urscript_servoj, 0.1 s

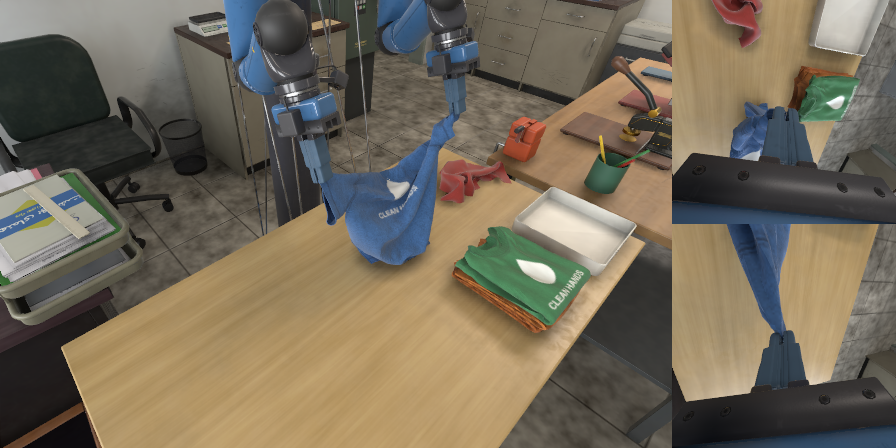R joints 22 -13 139 8 -105 57, 382 -302 286, 37 0 -93, 90 25 36, 3. L joints -31 -9 135 -11 -107 -64, 386 80 287, 37 -1 -93, 93 -1 37, 3. Torso joints 836. Base. Camera 795 -644 650, -55 50 -66, 67 74 0
servoj([0.3766, -0.2291, 2.4190, 0.1404, -1.8264, 0.9985]) # right
rq_move(248) # right
servoj([-0.5475, -0.1520, 2.3565, -0.1980, -1.8640, -1.1242]) # left
rq_move(248) # left
set_torso([0.836])
set_base([0.000, 0.000, 0.0000])

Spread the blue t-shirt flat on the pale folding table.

servoj([0.3949, -0.2306, 2.4204, 0.1505, -1.8263, 0.9861]) # right
rq_move(245) # right
servoj([-0.5638, -0.1500, 2.3575, -0.2080, -1.8684, -1.1137]) # left
rq_move(255) # left
set_base([-0.005, -0.009, -0.0030])
